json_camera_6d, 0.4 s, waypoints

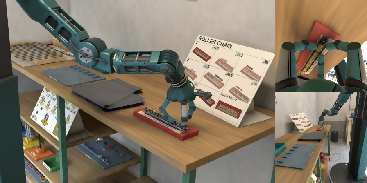R 144 113 1251, -3 94 33, -79 18 -59, 31, tips 0 -23 136, 20 12 136, -21 12 136. Base. Camera 551, 3 -94 -33
{"arm": {"position": [0.144, 0.113, 1.251], "rotation": [0.615, 0.277, -0.738, -0.788, 0.184, -0.587], "gripper": 0.031, "thumb": [0.000, -0.023, 0.136], "index": [0.020, 0.012, 0.136], "middle": [-0.021, 0.012, 0.136]}, "base": [0.000, 0.000, 0.000]}

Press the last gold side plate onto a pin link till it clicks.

{"arm": {"position": [0.145, 0.090, 1.243], "rotation": [0.615, 0.277, -0.739, -0.788, 0.185, -0.587], "gripper": 0.029, "thumb": [0.000, -0.023, 0.137], "index": [0.020, 0.012, 0.136], "middle": [-0.020, 0.012, 0.136]}, "base": [0.000, 0.000, 0.000]}
